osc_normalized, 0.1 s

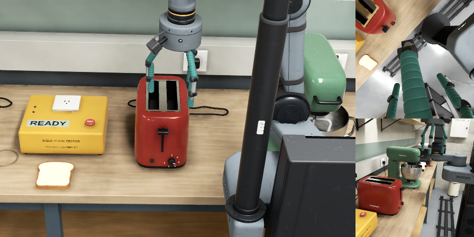R 229 317 1250, 2 0 -100, -4 -100 0, 114. Camera -1022 392 2031, 82 -5 -57, -3 -100 5

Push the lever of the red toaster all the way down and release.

[0.111, 0.014, -0.044, 0.006, -0.032, -0.066, -0.15]
